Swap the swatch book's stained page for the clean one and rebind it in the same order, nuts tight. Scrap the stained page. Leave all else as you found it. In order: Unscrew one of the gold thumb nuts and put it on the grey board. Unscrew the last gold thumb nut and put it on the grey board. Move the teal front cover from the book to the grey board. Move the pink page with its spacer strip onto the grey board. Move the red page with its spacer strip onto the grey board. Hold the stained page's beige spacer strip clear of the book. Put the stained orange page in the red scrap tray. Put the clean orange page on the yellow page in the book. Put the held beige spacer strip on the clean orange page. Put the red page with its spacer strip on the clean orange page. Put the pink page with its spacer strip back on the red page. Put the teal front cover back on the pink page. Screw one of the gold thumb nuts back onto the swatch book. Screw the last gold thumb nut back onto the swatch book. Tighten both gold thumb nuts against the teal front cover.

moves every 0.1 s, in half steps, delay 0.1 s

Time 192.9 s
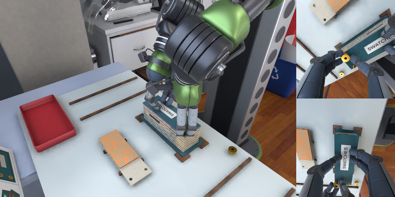C537 R510585365500600500569500572017t500483645i512516646m488517646e534495457 L521585341501600500507500600015t500519646i512487647m488488647e579496378

Lm500505500
Lt500499500i500502500m500501500
Lt500494498i500505498m500503498
Lt500493498i500506498m500504498
Lt500493498i500506498m500505498
Lt500493498i500507498m500505498
Lt500492497i500508497m500506498
hold
Lt500492497i500509497
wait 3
L501498501500490500500
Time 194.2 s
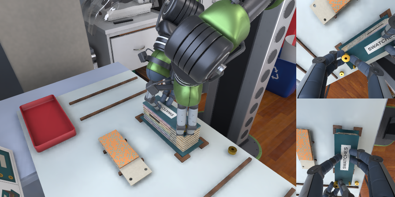C537 R510585365500600500569500572017t500483645i512517646m488517646e534495457 L522585341501600500507500600010t500517645i512489647m488492646e579496378

L501498501500480500500
L501498501500474500500
L500498500500472500500
L500498503500472500500
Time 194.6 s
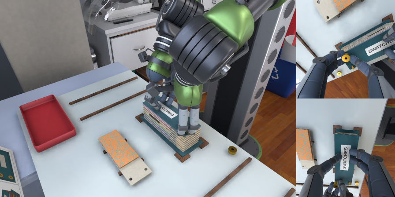C537 R510585365500600500569500572017t500483645i512517646m488517646e534495457 L522585341501600500495500600009t500517645i512490647m488492646e580496379

L500498503499474501500
L500498503500482503500i500507497
Lt500492497
Lt500491497m500507497
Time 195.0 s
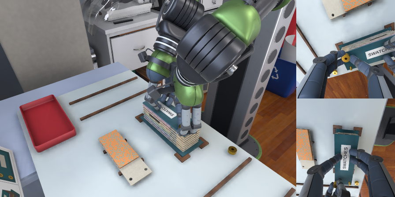C537 R510585365500600500569500572017t500483645i512517646m488517646e534495457 L521585341500600500481500598009t500517645i512491647m488491646e582497380

Lt500490496i500508496
Lt500489496i500509496m500509496
L501498501t500488496
Lt500486494i500511495m500511495
Lt500478490i500517492m500517492
Lt500477489i500518491m500518491
Li500519491
hold
hold
Lt500483492i500514493m500513494
Lt500484494i500513494m500512495
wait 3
L501498501500490500500
L501498501500480500500
